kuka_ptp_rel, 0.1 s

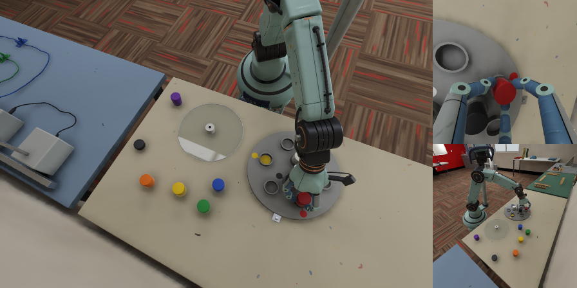R joints -36 12 95 -6 39 54, 481 336 44, 29 28 -92, 93 -32 19, 33, tips 0 -25 146, 18 11 146, -23 14 146. Torso joints 57. Base. Camera 692 204 703, -34 -25 -91, -49 87 -6

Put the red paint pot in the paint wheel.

PTP_REL {A1 0.03, A2 0.00, A3 0.09, A4 0.01, A5 -0.09, A6 -0.03}
GRIP(19.2)
SET_thumb({thumb_x 0.0, thumb_y -6.5, thumb_z 2.5})
SET_index({index_x 5.5, index_y 2.5, index_z 2.0})
SET_middle({middle_x -8.0, middle_y 6.0, middle_z 4.0})
